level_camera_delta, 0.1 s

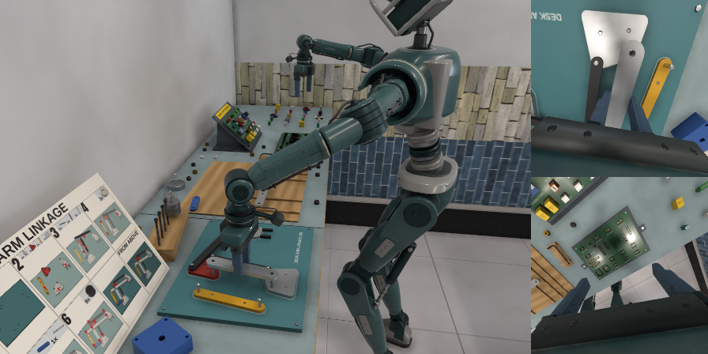R 163 412 1789, 0 100 0, 49 0 87, 110. L -62 588 777, -1 100 0, -33 0 -94, 32. Base. Camera 652, 0 42 91, 100 1 0

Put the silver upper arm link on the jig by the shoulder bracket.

R500500500 L500503500500500500492 B500500500
